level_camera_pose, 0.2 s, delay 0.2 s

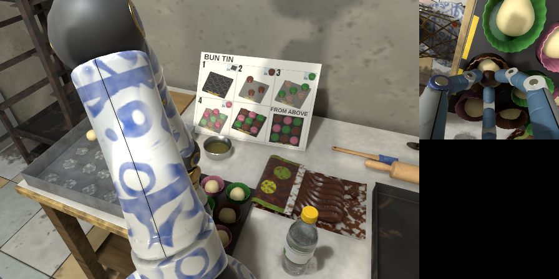R -67 657 441, 0 100 0, 52 0 85, 21, tips 0 -20 146, 16 9 146, -16 9 146. Base. Camera 706, -2 64 77, 100 3 0
R483664360500600500552500585021t500500500i500500500m500500500 B500500500

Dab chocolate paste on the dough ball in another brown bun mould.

R482664360500600500552500585038t500492500i507504500m492504501
